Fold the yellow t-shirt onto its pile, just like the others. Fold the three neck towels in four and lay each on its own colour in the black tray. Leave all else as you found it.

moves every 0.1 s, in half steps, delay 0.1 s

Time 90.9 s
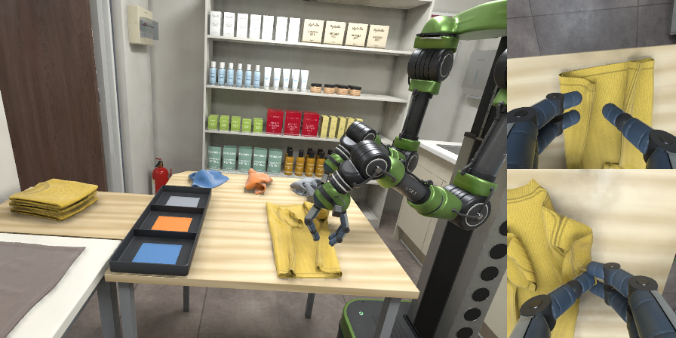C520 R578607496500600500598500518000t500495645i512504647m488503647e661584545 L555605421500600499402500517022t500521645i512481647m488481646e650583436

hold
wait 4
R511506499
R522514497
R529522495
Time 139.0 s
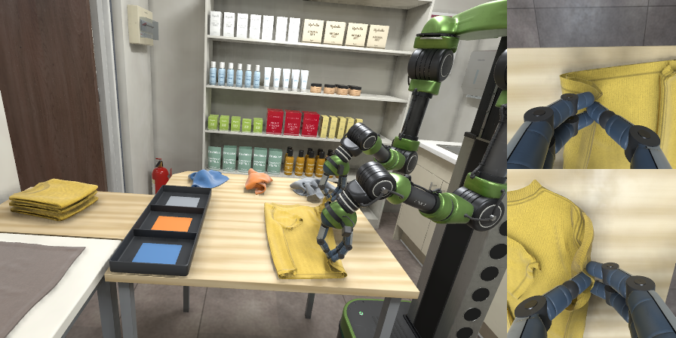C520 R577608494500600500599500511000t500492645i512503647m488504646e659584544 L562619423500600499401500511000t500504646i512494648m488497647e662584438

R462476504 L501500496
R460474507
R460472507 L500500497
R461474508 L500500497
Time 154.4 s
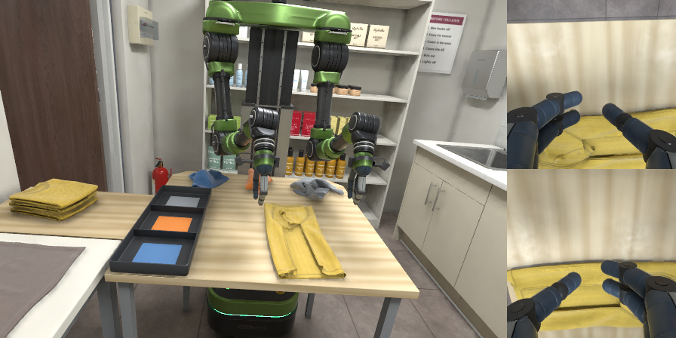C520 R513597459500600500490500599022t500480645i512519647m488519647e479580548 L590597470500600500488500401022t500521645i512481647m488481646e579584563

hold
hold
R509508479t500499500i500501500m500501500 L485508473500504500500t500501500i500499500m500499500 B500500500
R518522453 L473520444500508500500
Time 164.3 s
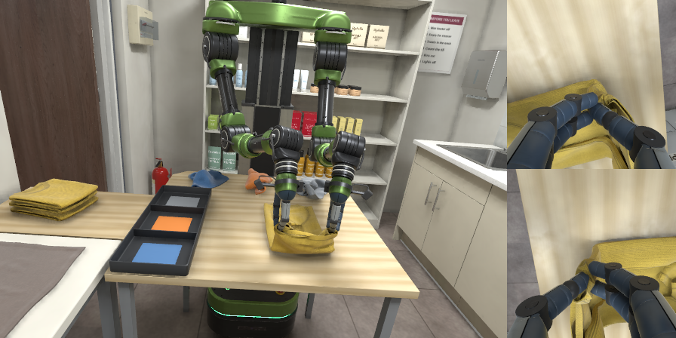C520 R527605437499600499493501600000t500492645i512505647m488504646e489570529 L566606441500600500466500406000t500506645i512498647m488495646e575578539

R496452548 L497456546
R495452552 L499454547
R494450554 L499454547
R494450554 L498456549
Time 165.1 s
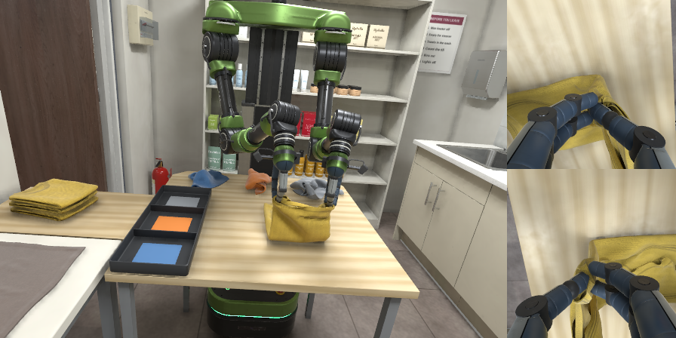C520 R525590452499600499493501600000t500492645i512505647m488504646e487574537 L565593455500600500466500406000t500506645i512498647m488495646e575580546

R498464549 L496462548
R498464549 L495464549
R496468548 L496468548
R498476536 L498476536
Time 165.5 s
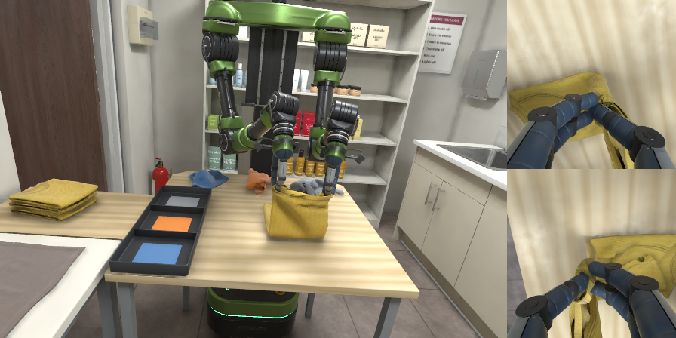C520 R525585459499600499493501600000t500492645i512505647m488504646e487576539 L564588462500600500466500406000t500506645i512498647m488496646e575581549

hold
hold
hold
L499498502
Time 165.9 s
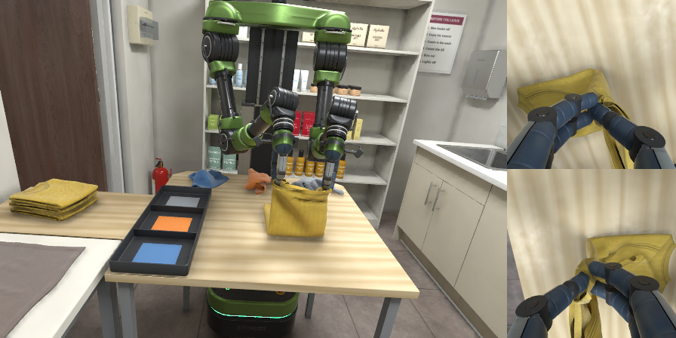C520 R525582463499600500493500600000t500492645i512505647m488504646e487576541 L564585465500600500466500406000t500506645i512498647m488496646e575582551

hold
hold
R499498502 L500498500
R500498497 L500498497 B498500500
R499498492 L499498492 B496500500
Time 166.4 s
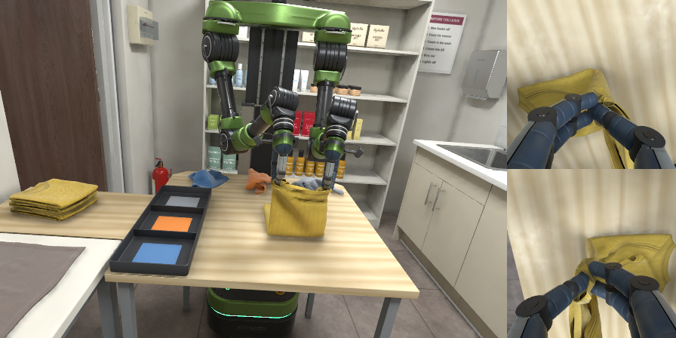C520 R525582463499600500493500600000t500492645i512505647m488504646e487576541 L564585465500600500466500406000t500506645i512498647m488496646e575581551

R499498489 L499498489 B494500500
R498498486 L498498486 B492500500
R499498482 L499498482 B491500500
R500498477 L500498477 B490500500
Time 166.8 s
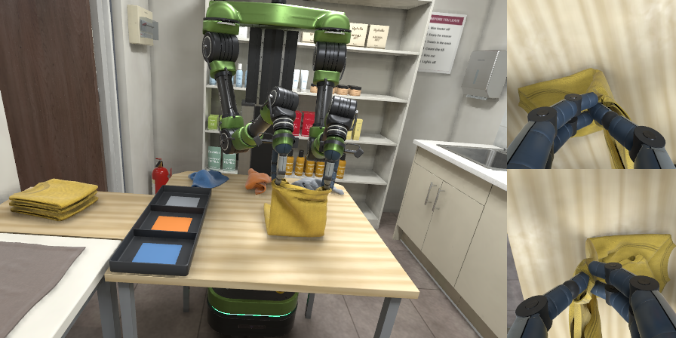C520 R525582463499600500493500600000t500492645i512505647m488504646e487576542 L564585466500600500466500406000t500506645i512498647m488496646e575581551

R499498472 L499498472 B488500501
R499498469 L500500467 B486500501
R498498466 L498498466 B486500500
R498498466498500499500 L500498464 B485500500
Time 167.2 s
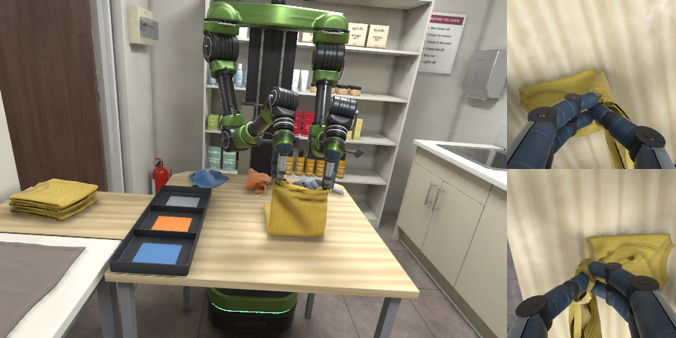C520 R525582464499600500493500600000t500492645i512505647m488504646e488574544 L565585466500600500466501406000t500506645i512498647m488496646e575580553

R499498462 L499498462 B484500500
R499498459 L499498459 B484500500
R499498459 L499498459 B484500500
R500498457 L500498457 B483500501
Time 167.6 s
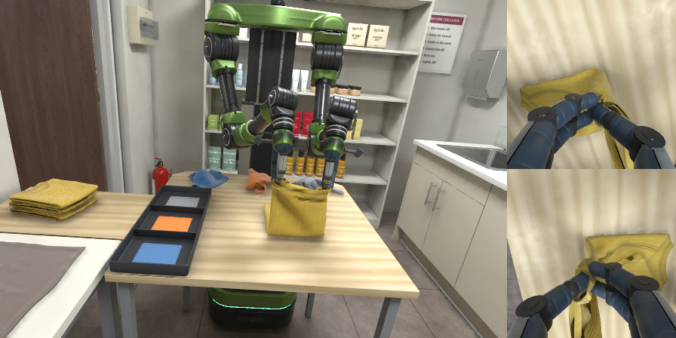C520 R525582464499600500493500600000t500492645i512505647m488504646e489572547 L564585467500600500466501406000t500506645i512498647m488496646e574578554

R499498456 L500498457 B483500501
R499498459 L499498459 B483500500
R499498459 L499498459 B484500500
R499500459 L499498459 B484500500
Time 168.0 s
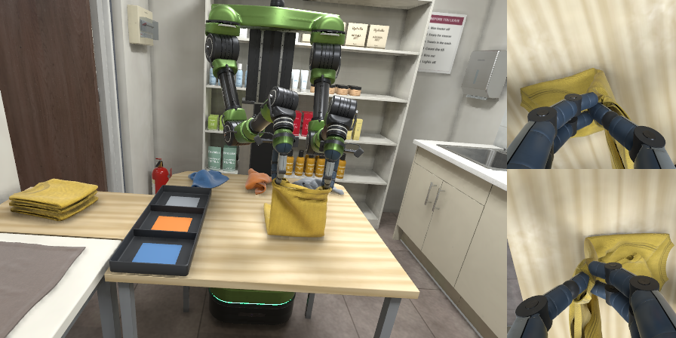C520 R525582464499600500493500600000t500492645i512505647m488504646e490569549 L565585467500600500466501406000t500506645i512498647m488496646e574576556

R501498460 L501498460 B485500500
R498498463 L499498462 B485500500
R498496466 L500498467 B487500501
R499498469 L499498469 B488500501
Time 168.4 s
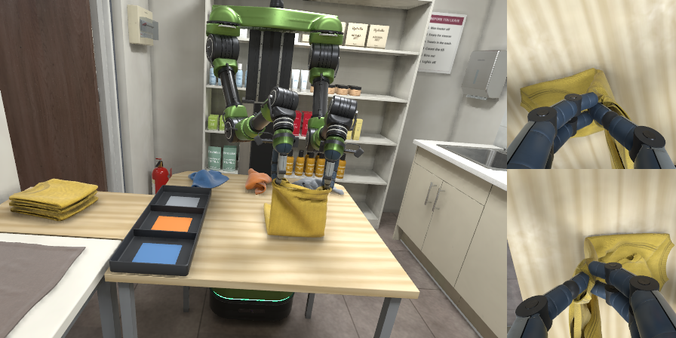C520 R525582464499600500493500600000t500492645i512505647m488504646e491566551 L565585467500600501466501406000t500506645i512498647m488496646e574573558

R499498472 L499498472 B489500500
R500500474 L500498474 B490500500
R500498480 L499496479 B492500500
R499498484 L499498484 B494500500
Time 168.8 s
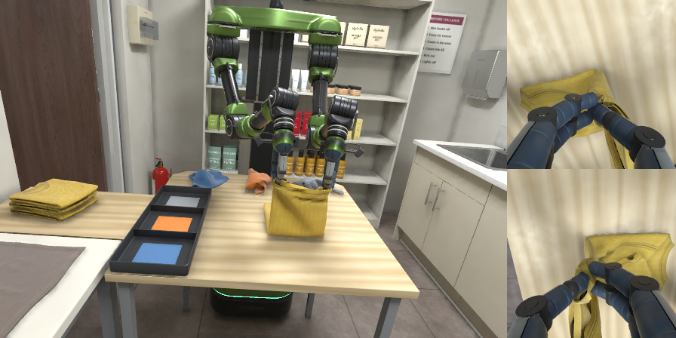C520 R526582464499600500493500600000t500492645i512505647m488504646e491564553 L565585467500600500466500406000t500506645i512498647m488496646e574571559

R500498487 L499498489 B496500500
L499498492 B497500500
R498500496
hold
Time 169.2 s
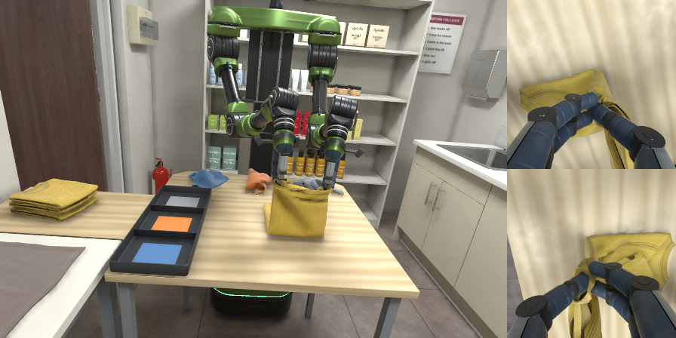C520 R526582464499600500493500600000t500492645i512505647m488504646e492563553 L565585466500600500466500406000t500506645i512498647m488496646e574570559

hold
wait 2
R499506522497500500500 L495506519497500500500
R497516540494500501500 L493512535493500500500
R496524558493500500500 L491518551490500500500
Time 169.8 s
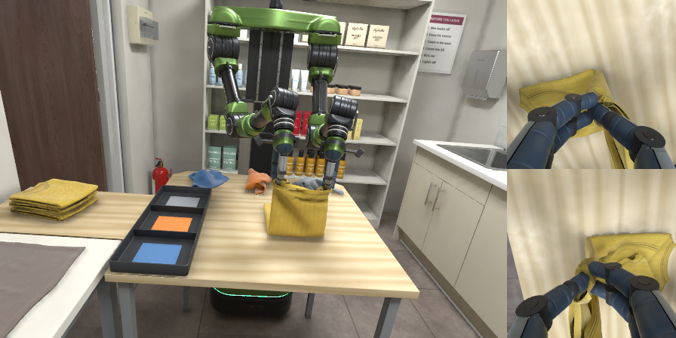C520 R526582464500600499493501600000t500492645i512505647m488504646e491563553 L565585466500600500466500406000t500506645i512498647m488496646e574570559

R497526563490500500500 L492518560490500500500
R496528565490500500500 L494522561490500500500
R497530563490500500500 L495524559490500500500
R495528562491500498500 L494526556
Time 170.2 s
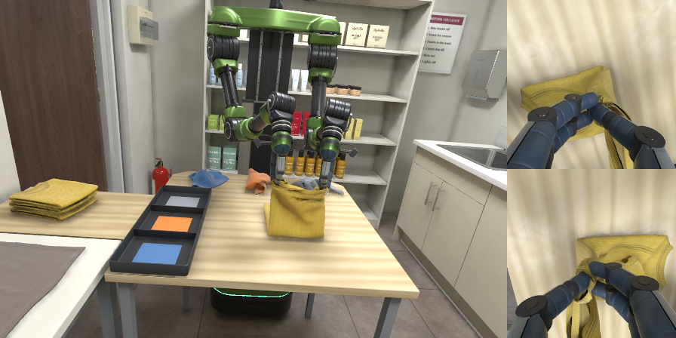C520 R525586472499600494493505600000t500492645i512505647m488504646e489570563 L564588474500600495466495406000t500506645i512498647m488495646e574576569

R495526562491500498500 L496528555493500500500
R495528559490500500500 L497528550490500500500t500479487
R494532554492500501500 L499530547490500500500t500480488
R495536549492500501500 L499530544490500500500
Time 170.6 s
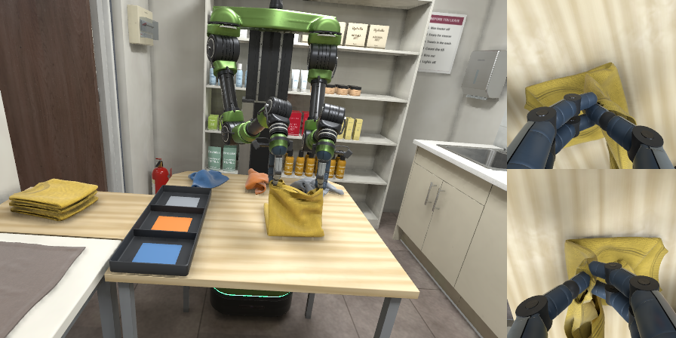C520 R524591482500599489493511599000t500492645i512505647m488504646e486576573 L563593482500600490466491406000t500502643i512497647m488499645e574580580

R497536543492500501500 L498530542490500500500
R498536542490500500500 L499532540490500500500
R499534540490500500500 L499532540490500500500
R498536542490500500500 L501534541490500500500
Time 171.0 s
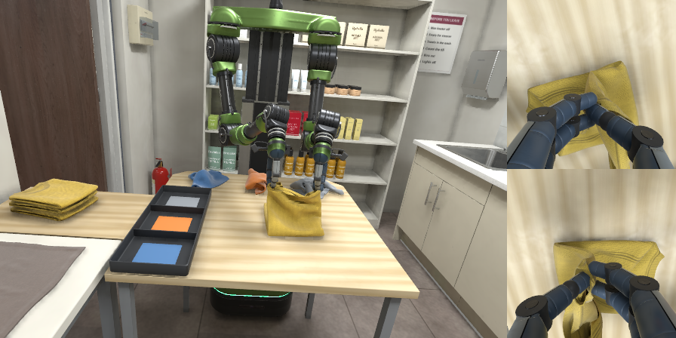C520 R524597488500599485493515599000t500492645i512505647m488504646e482580582 L563598488501599485466486407000t500502643i512497647m488499645e575583591

R498536542490500500500 L501534541490500500500
R497536540490500500500 L499536540490500500500
R495536542490500500500 L497534540490500500500
R495536542490500500500 L495536539490500500500
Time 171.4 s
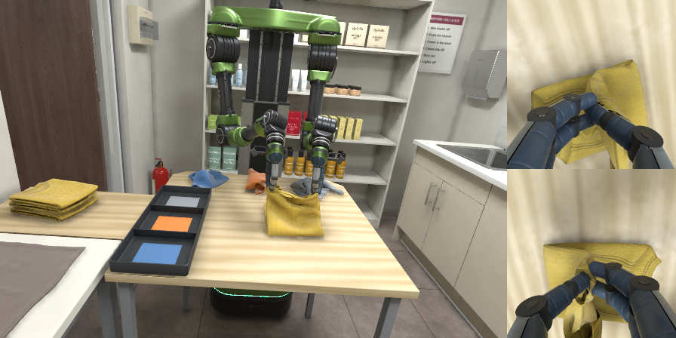C520 R524602494500598479493521598000t500492645i512505647m488504646e478582590 L563603494501598479466481408000t500502643i512497647m488499645e576584602

R497534543490500500500 L495536539490500500500
R498534539493498500500 L497534533492500501500
R497532533493500500500 L498530529493500500500
R499532527493500500500 L497528523493500500500
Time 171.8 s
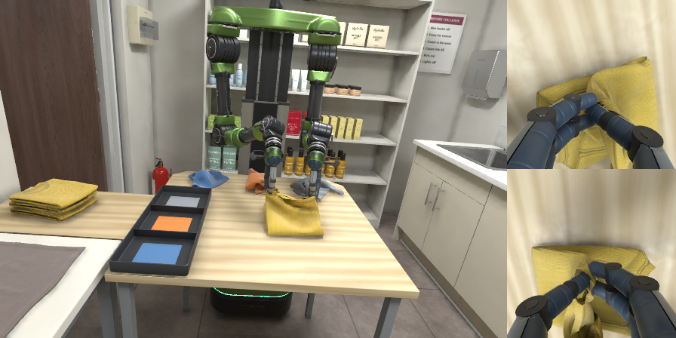C520 R523608501500597474493525596000t500492645i512505647m488504646e473584598 L563609500501597474466476409000t500502643i512497647m488499645e577585612

R500532523493500500500 L497528520493500500500
R499530522493500500500 L497528520493500500500
R499528522493500500500 L498528519493500500500
R497528523493500500500 L500528520493500500500
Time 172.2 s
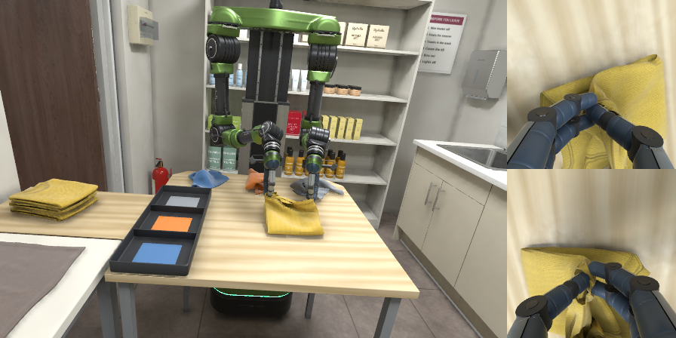C520 R523613504500596471493529595000t500492645i512505647m488504646e470585603 L562613503501596471466473410000t500502643i512498647m488499645e577584619

R499530522 L500530520493500500500
R499532522494500501500 L500530520494500501500
R499530522494500501500 L498526519494500501500
R499522514 L499518514
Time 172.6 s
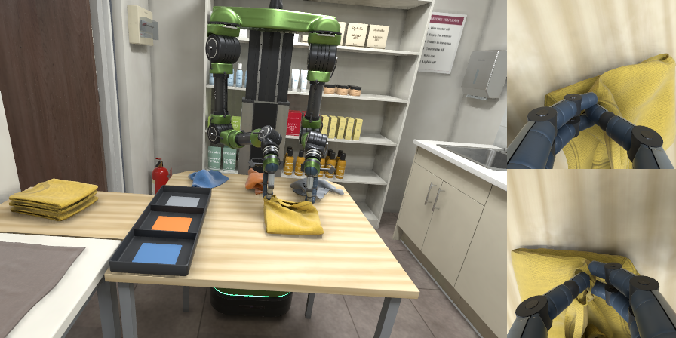C520 R523618507500595468493532594000t500492645i512505647m488504646e467585607 L562618506501595468466470411000t500502643i512498647m488499645e578584624

hold
R499504504
hold
hold
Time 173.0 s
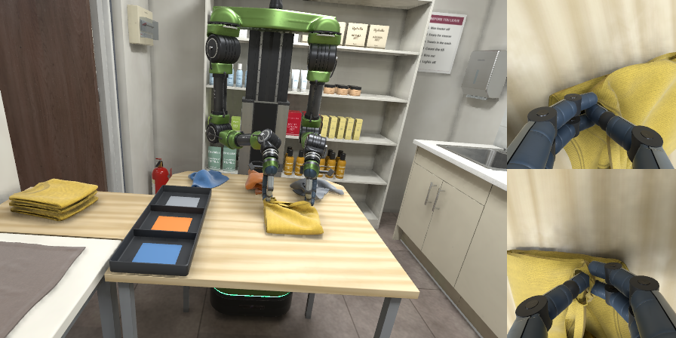C520 R523621509500594466493534594000t500492645i512505647m488503646e465585609 L562620507501594466466468411000t500502643i512498647m488499645e578583627

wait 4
R500498503
hold
hold
R499502504 L500502507
R499506504 L500504513
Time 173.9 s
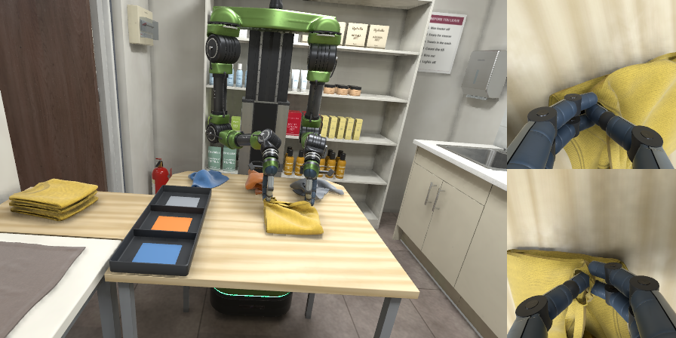C520 R523621509500594466493534594000t500492645i512505647m488503646e465585609 L562620507501594466466468411000t500502643i512498647m488499645e578583627

R498508506 L501508518
R498506506 L501510521
R500506507 L500510523
R500506507 L499510522
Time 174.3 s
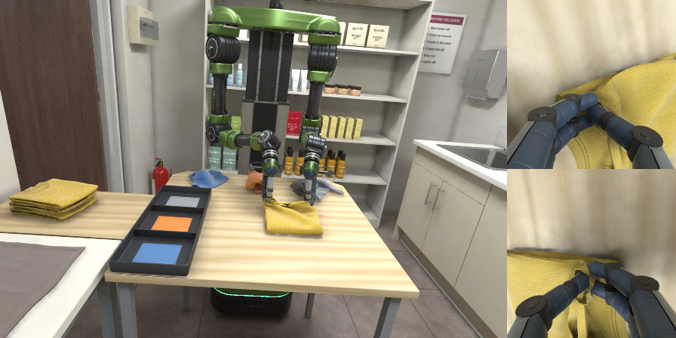C520 R523622510500594466493534594000t500492645i512505647m488503646e465585609 L562622510501594466466468411000t500502643i512498647m488499645e579583629

L499506517
hold
hold
hold
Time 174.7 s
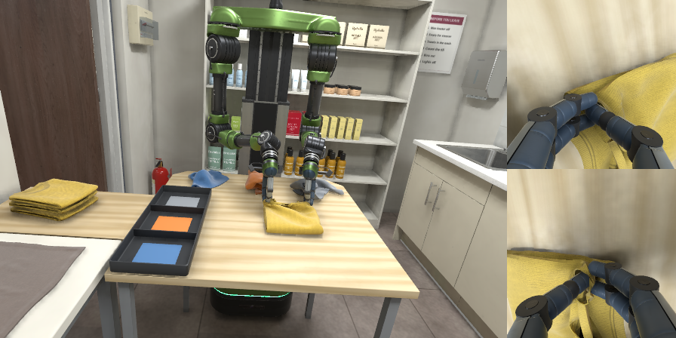C520 R523622510500594466493534594000t500492645i512505647m488503646e465585610 L562623512501594466466468411000t500502643i512498647m488499645e579582632

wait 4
L499500504
hold
hold
L499498502
hold
hold
R500498507t500523487i500482490m500484491 L500496507t500484490i500517490m500512493
R500496513t500510494i500494495m500496496 L500494513t500497496i500504495m500500498
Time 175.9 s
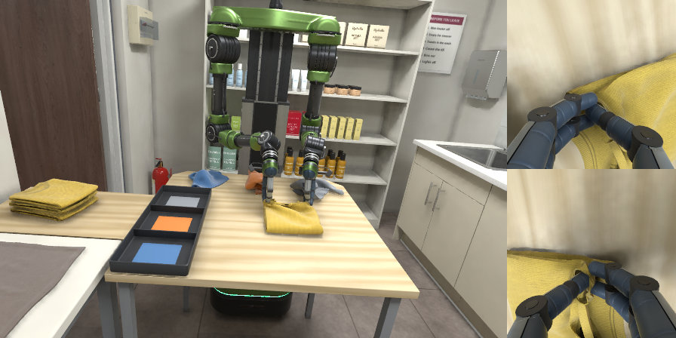C520 R523622510500594466493534594000t500492645i512505647m488503646e465585610 L562623512501594466466468411000t500502643i512498647m488499645e579582632

R498496519t500494499i500509499m500510500 L501494518t500512501i500488499m500487501
R499494522t500488501i500513500m500515501 L501494521t500518503i500484500m500484502
R499494527t500486501i500514500m500515501 L502494524i500484502m500485503
R502492530t500491501i500508501m500509501 L501494528i500491501
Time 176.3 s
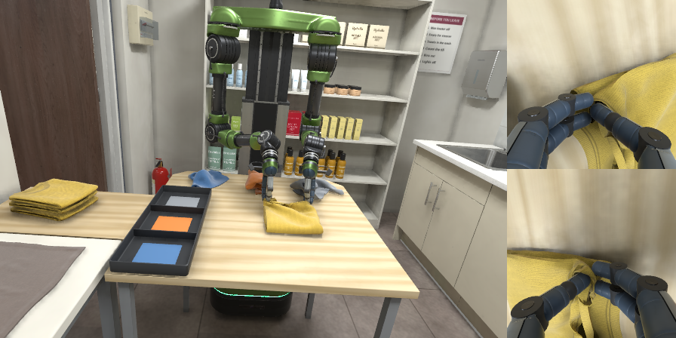C520 R523622512500594466493534594007t500487645i512512646m488511646e464585611 L563622514501594466466468411004t500511644i512490646m488490645e580581634

R503490532t500497500m500503500 L500494533
R502488534 L499490534m500498500
R499480527t500501500i500499500 L499480524
R497472520 L501470516
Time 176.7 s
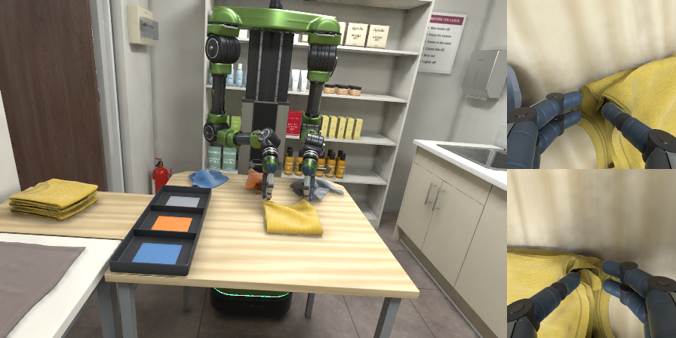C520 R523621517500594466493534594023t500479645i512520647m488519647e461585613 L563622519501594466466468411022t500520646i512481647m488481647e580580639

R497464513 L501460508
R498460506 L502458501
R499456482507500500500 L502454481507500500500
R501454456516500499500 L500452457516500499500
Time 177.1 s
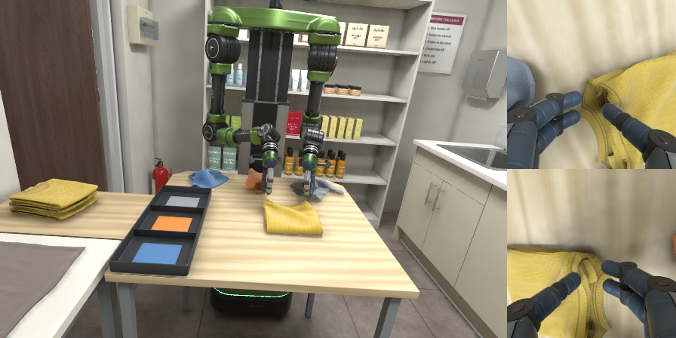C520 R523616519500594466493534594022t500480645i512519647m488519647e460584613 L563616520501594466466468411022t500520646i512481647m488481647e581580640

R501452433521500499500 L498448438521500499500
R500452422526500500500 L498448428526500500500
R500450422526500500500 L500448424526500500500
R501450427524498501500 L502450428524500501500
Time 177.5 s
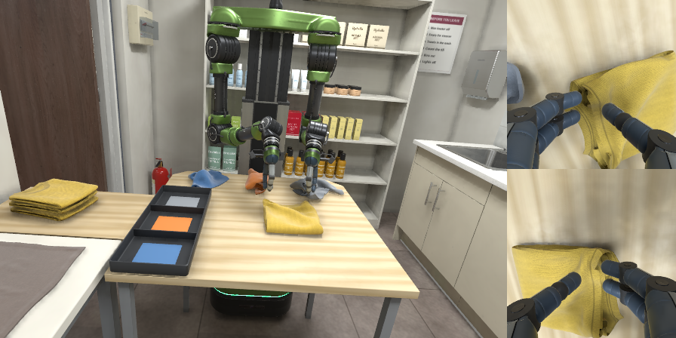C520 R523609511500597475493525597022t500480645i512519647m488519647e468585605 L563609513501597475466476409022t500520646i512481647m488481647e578583625

R501462450517498501500 L502464448517500501500
R501476473
hold
L500494500
